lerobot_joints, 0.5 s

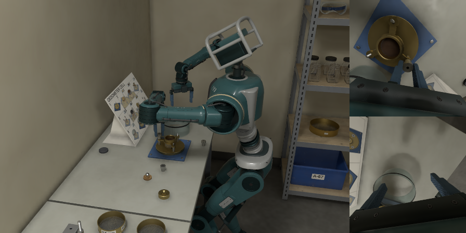R joints 125 57 -125 124 -77 76 -71, 369 -234 141, 0 0 -100, -75 -66 0, 110. L joints 98 28 -103 110 93 -79 -155, 398 72 88, 0 0 -100, 83 56 0, 24. Torso joints 343. Base. Camera -175 1576 989, 28 -85 -45, -95 -30 -1
{"right_j1.pos": 125.2, "right_j2.pos": 56.8, "right_j3.pos": -124.7, "right_j4.pos": 124.3, "right_j5.pos": -76.7, "right_j6.pos": 76.3, "right_j7.pos": -70.8, "right_grip.pos": 100, "left_j1.pos": 97.6, "left_j2.pos": 28.5, "left_j3.pos": -102.7, "left_j4.pos": 110.0, "left_j5.pos": 93.2, "left_j6.pos": -79.3, "left_j7.pos": -155.3, "left_grip.pos": 22, "t1.pos": 343.1, "forward.pos": 0.0, "left.pos": 0.0, "turn_left.pos": 0.0}

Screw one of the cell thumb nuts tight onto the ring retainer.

{"right_j1.pos": 125.2, "right_j2.pos": 56.8, "right_j3.pos": -124.7, "right_j4.pos": 124.3, "right_j5.pos": -76.7, "right_j6.pos": 76.3, "right_j7.pos": -70.8, "right_grip.pos": 100, "left_j1.pos": 98.1, "left_j2.pos": 28.4, "left_j3.pos": -103.1, "left_j4.pos": 110.0, "left_j5.pos": 93.5, "left_j6.pos": -78.9, "left_j7.pos": -119.8, "left_grip.pos": 36, "t1.pos": 343.0, "forward.pos": -0.2, "left.pos": -0.1, "turn_left.pos": 0.0}
